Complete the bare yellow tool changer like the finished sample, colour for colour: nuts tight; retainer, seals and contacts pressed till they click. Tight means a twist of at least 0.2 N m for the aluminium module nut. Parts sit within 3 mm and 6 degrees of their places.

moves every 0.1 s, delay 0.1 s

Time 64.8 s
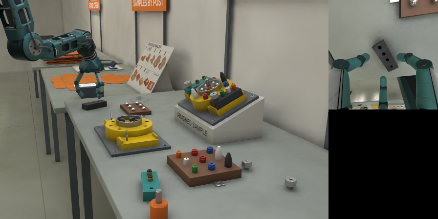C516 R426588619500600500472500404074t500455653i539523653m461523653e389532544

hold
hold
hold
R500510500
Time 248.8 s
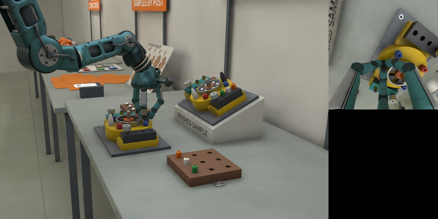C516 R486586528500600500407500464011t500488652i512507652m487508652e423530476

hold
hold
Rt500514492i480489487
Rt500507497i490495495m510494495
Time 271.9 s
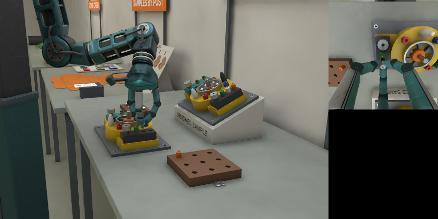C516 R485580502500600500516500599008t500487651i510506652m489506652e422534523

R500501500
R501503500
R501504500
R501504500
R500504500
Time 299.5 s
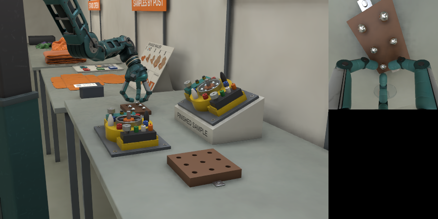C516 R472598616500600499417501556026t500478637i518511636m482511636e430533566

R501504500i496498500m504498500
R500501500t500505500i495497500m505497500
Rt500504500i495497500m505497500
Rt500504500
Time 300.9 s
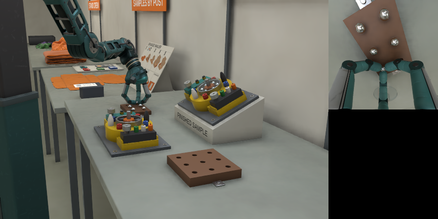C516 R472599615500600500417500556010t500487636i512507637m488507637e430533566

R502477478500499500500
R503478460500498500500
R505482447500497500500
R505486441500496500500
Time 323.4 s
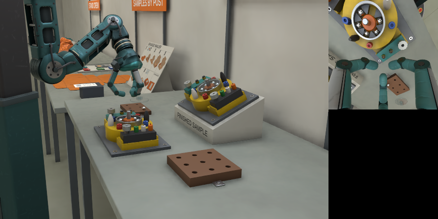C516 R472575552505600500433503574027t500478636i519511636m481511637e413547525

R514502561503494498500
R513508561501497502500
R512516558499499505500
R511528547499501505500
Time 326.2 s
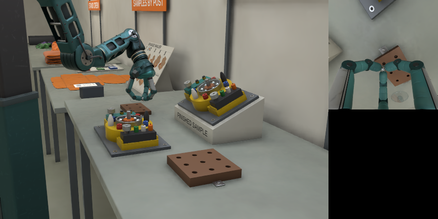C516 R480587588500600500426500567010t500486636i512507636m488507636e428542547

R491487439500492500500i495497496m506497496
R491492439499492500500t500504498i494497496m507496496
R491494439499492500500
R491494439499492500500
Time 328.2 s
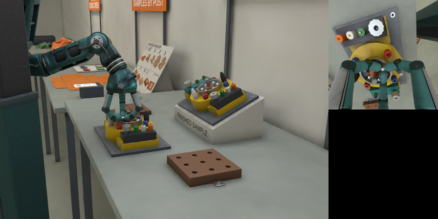C516 R468587517500600500409500541010t500486636i512507636m489506636e388543523

Rt500499500i501500500m499500500
Ri501501500m499501500
Rt500498500i502501500m498501500
R500499500t500493500i506504500m493504500
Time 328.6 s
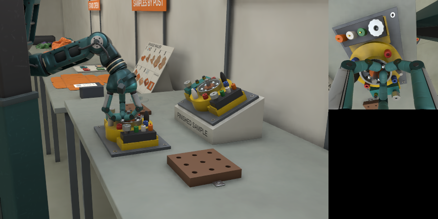C516 R468587517500600500409500541011t500485636i512507636m488507636e388543523

Rt500493501m493504500
Ri505503500
hold
hold
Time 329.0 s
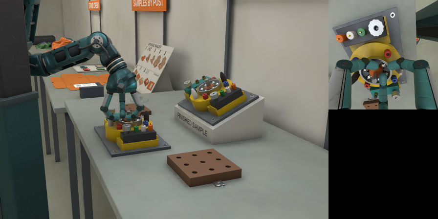C516 R468586517500600500409500541025t500479636i518510636m482510636e388543523

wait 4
R500499500
R500493500
R500487501
R500482501
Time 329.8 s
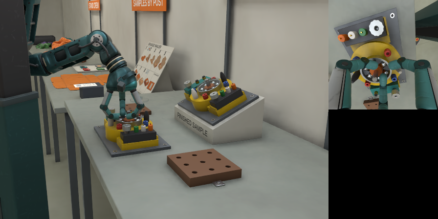C516 R468584518500600500409500541027t500478637i519511636m481511636e388543523

R500479500
R500482500
R500488500
R500494500
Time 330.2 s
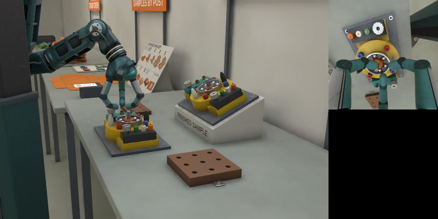C516 R468577518500600500409501541027t500478637i519511636m481511636e390544523

R500498500
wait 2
Rt500498502i502501502m498501502
Rt500486511i513508512m487508512
Rt500463517i533519518m467519518
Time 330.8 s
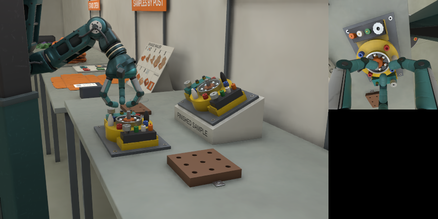C516 R468576518500600500409500541029t500477638i520511637m480511637e391544523

Rt500451514i547527514m453527514
Rt500456506i542524505m458524505
Rt500472499
Rt500485498
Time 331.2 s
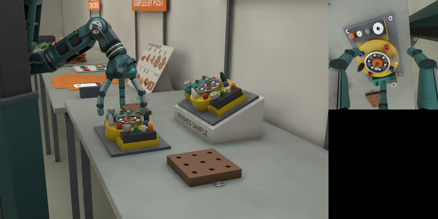C516 R468576518500600500409500541135t500426654i567538654m433539654e391544523

hold
hold
hold
R500497509500498500500t500511500i496498500m504498500
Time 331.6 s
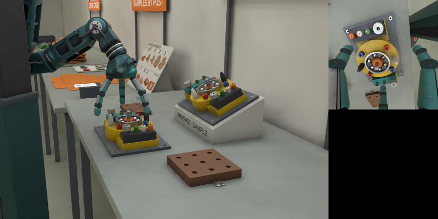C516 R468576518500600500409500541148t500415653i572542653m428542653e391544523

R501494521500495500500t500513500i491495500m509495500
R502494535500492500500i490495500m509495500
R502497546501489500500t500508499i491495499m509495499
R502498554501488500500i491495499m509495499
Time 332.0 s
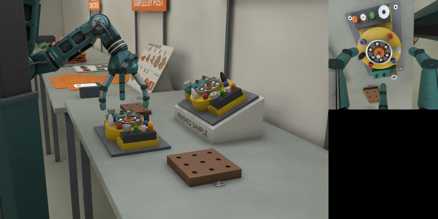C516 R469574529500600499405501532129t500428653i563537653m436537653e394545520

R502499557501487500500t500505500i491495500m509495500
R501500559500486501500t500505500i490494500m510494500
R501500559500486501500t500506500i489494500m511494500
R501500559501487500500t500507500i490494500m510494500
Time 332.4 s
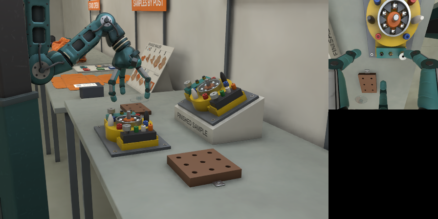C516 R469573553500600499401500513108t500435652i552530653m447530653e404546519

R501500559501487500500t500508500i490494500m510494500
R502500559501486501500t500508500i490494500m510494500
R503501559501486501500t500508500i490494500m510494500
R503501558501487500500t500508500i490494500m510494500
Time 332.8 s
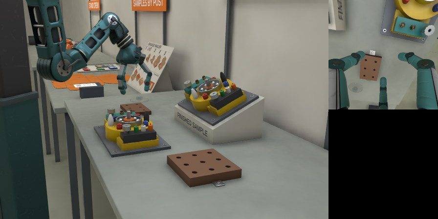C516 R470573579500600499400500492083t500444652i541523653m459524653e416546530

R503500558501487500500t500509500i490494500m511494500
R503500557501486500500t500512500i489494500m511494500
R503500557501486500500t500512500i495497500m505497500
R503500558501487500500t500512500i495497500m505497500
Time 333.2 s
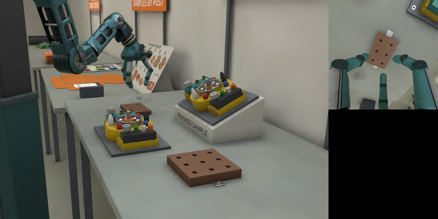C516 R471574604500600499404500472057t500456652i529517653m471517653e423543545

R503500559501487500500t500512500
R503501558501486500500t500502500i495497499m505497499
R502504557502486500500t500504499i491495497m509495497
R502511552502488500500t500503500i501500500m499500500
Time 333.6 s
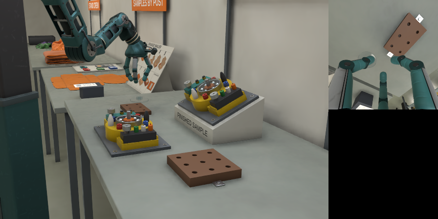C516 R472574629500600499412500453043t500466652i525514652m475514652e429536562

R502519545501490500500t500504499i498499499m502499499
R502525530501493500500t500500501i505503502m495503502
R502528517501496500500t500501501
R502525507t500501501
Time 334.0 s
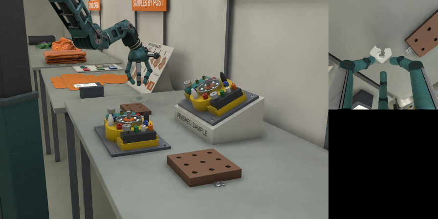C516 R472583646500600499418499442040t500469652i524514652m476514652e432526575

R501518502502499499500
R501510500
hold
hold
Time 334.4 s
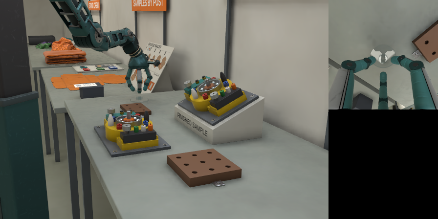C516 R472589647500600500419500441043t500470653i526515653m474515653e433525576

hold
hold
R500510500
R500519500
R500519500
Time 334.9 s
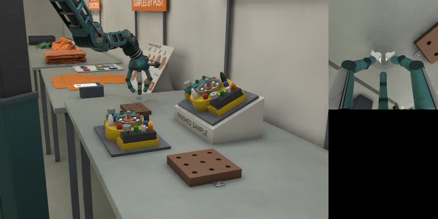C516 R472592647500600500419500441043t500471653i526515653m474515653e433525576

R500515500t500504500i497498500m503498500
R500509500t500506500i495497500m505497500
R500503500t500506500
R500500500500500500500t500506500i495497500m505497500
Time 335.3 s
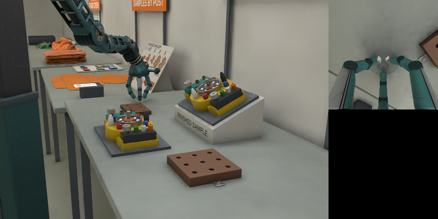C516 R472598648500600500419500441035t500475653i523513653m477513653e434524578

Rt500506500i495497500m505497500
Rt500506500i495497500m505497500
Rt500506499i495497499m506497499
Rt500502499i498499499m503499499
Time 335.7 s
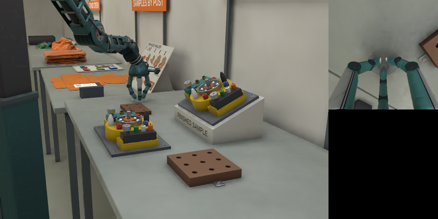C516 R472598648500600500419500441024t500481653i518510653m482511654e434524578

Rt500508496i490494495m510494495
Rt500514493i482490490m518490490
Rt500518491i477487486m523487486
hold
hold
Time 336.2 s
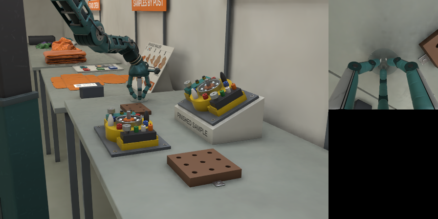C516 R472598647500600500419500441021t500482652i517510652m483510653e434524578

R500490497500501500500i479488487
R500481492500502500500
R500477477500506500500
R500478461500509500500
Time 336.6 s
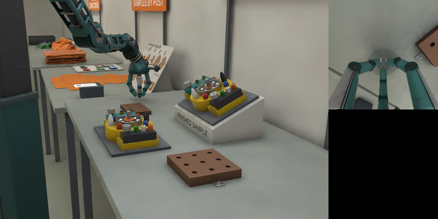C516 R472594646500600500418501442021t500482652i517510652m483510652e433526575

R500481450500511500500
R500485445499513501500
R500487444499514501500
R500488444499514500500
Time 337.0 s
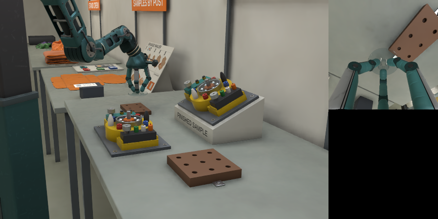C516 R472585627500600501410501456021t500482652i516510652m483510652e428537559

R500489444499514500500
R501489443499514500500
R501489443499514501500
R501489443499514501500
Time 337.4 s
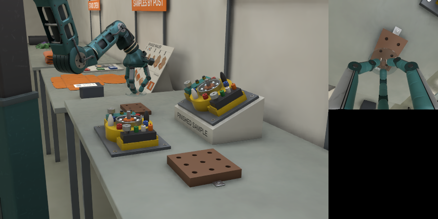C516 R472580602501600501403501475021t500482652i516510652m483510652e423544543

R501489444498513500500
R500490443498514500500
R500490443499514500500
R501489443499514500500
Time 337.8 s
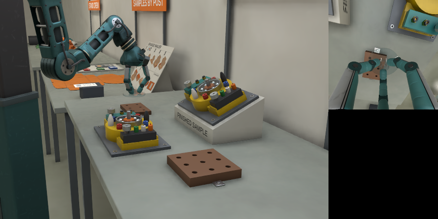C516 R472575578500600501400500495021t500482652i516510652m483510652e417546531

R501489444499514500500
R501489444499514500500
R501489444499513500500
R501489444499513501500
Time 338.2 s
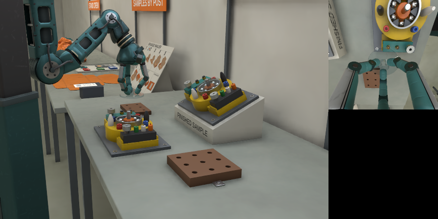C516 R472570554501600501401500516021t500482652i516510652m483510652e409547522

R500492446499513500500
R501496450499513500500
R501504460499510500500
R501512471498507500500
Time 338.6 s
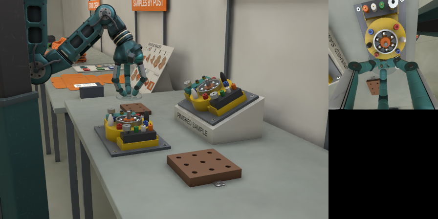C516 R472567531500600501406500534021t500482652i516510652m483510652e403546522

R500515485498504500500
R500514495
R500509499
hold
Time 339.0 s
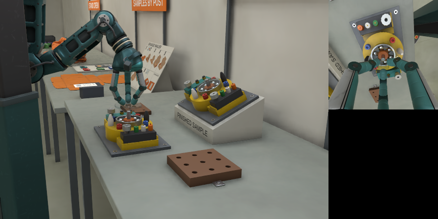C516 R472572523500600500409500541021t500482652i516510652m483510652e399546522

hold
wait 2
R500501500
R501503500
R501505501
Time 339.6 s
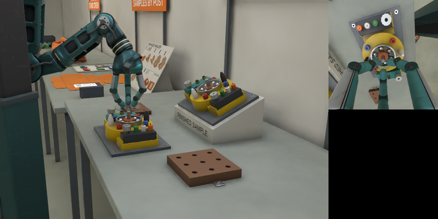C516 R472573523500600500409500541021t500482652i516510652m483510652e398545522

R501504501
R500504500
R500504500
R500504500
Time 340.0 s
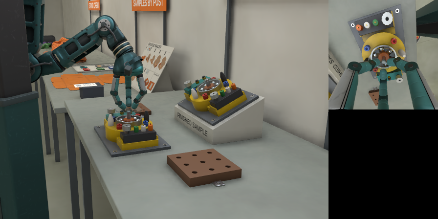C516 R473575523500600500409500541021t500482652i516510652m483510652e397545522

R500504500
R500505500
R500505500
R500505500
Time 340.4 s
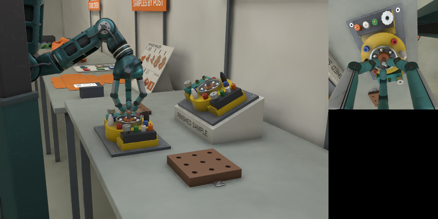C516 R473577523500600500409500541021t500482652i516510652m483510652e396545522

R500505500
R499505500
R499505500
R500505500t500518491i480488488m521486487
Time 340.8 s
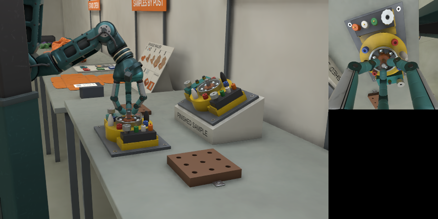C516 R472579523500600500409500541021t500482652i516510652m483510652e395545522

R500505500
R500505500
R500505500
R500499500
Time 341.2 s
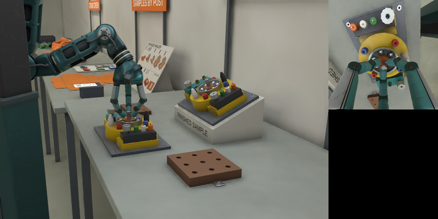C516 R473581523500600500409500541021t500482652i517510652m483510652e394545522

hold
hold
hold
Ri480488488m521486487
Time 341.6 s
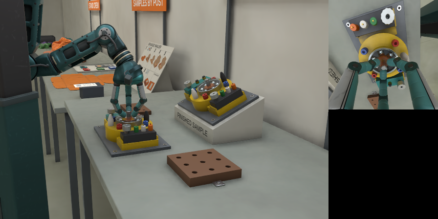C516 R473581523500600500409500541021t500482652i517510652m483510652e394545522

Ri480488488m521486487
R500500501t500513494i486491493m515490492
Rt500504498i496497498m505497498
Rt500499500i501500500m499500500
R500501501t500499500m499501500
Rt500498500i501501500m498501500
Rt500498500i502501500m498501500
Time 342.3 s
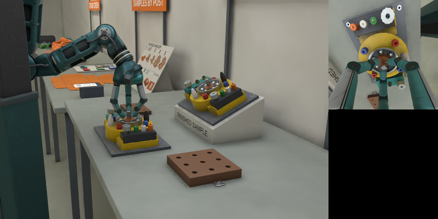C516 R473581523500600500409500541025t500480653i519511653m482511652e395545522

Rt500493500i505503500m494503500
Rt500491500i507504500m492504500
Rt500491500i508504500m492505500
Rt500493500i506504500m494504500
Ri505503500
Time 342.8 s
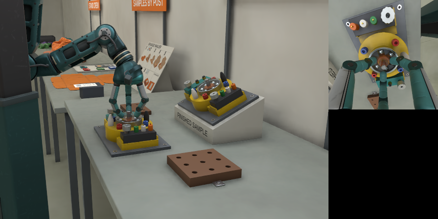C516 R473581523500600500409500541039t500472652i524514652m476514652e395545522

Rt500501500i501500500m499500500
Rt500506498i494496498m506497498
Rt500513496i485491495m514492495
R500498499t500517493i478487490m521488490
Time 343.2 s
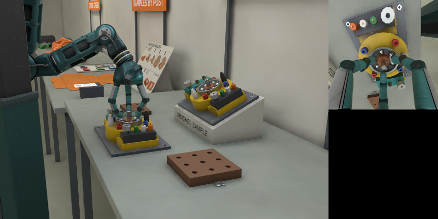C516 R473581523500600500409500541044t500470652i526515652m474515652e395545522

R500489499t500514495m517490492
R501479496500502500500t500507498i489494495m511494496
R503472484500506500500t500499501i498499499m502499500
R505473471500511500500t500483505i516509506m484509506
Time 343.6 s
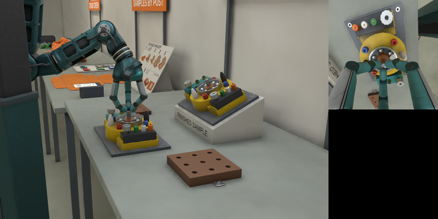C516 R473577523500600500409500542006t500486647i509505645m491505645e396545522

R506477460500516500500t500476505i525514508m475514507
R506482454500518500500i521512505m479512505
R507484455500518500500
R507486459500516501500i506503501
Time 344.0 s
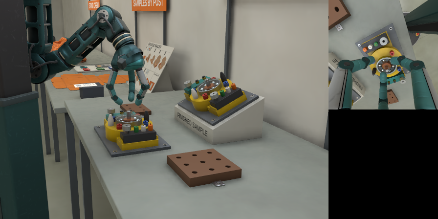C516 R475567507501600501420500560050t500465652i528516652m472516652e406546525

R506489465499514501500
R504492472499511501500
R503495480499508500500
R502496488499505500500
